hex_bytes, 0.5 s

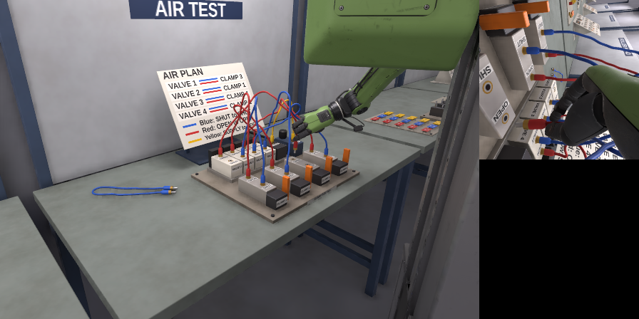R 198 367 1061, -57 64 52, -72 -7 -69, 0, tips 20 38 125, 21 56 125, 6 32 90, -11 41 109. Base. Camera 1361, 0 39 92, 100 0 0

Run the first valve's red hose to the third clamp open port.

83D81E85C84686791DFEB800800800800800800800800800800800800800800800
